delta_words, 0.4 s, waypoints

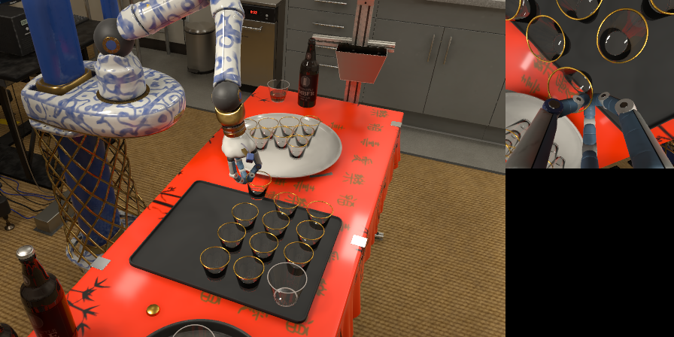R -12 767 1022, 19 98 -2, -97 19 13, 1, tips 0 -9 146, 7 4 145, -7 4 146. Base. Camera 865, 1 58 81, 100 -1 0

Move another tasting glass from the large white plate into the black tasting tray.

R left 4 down 41 near 11 tipnear 1 cw 2 close 1t500509495i494492495m507494496
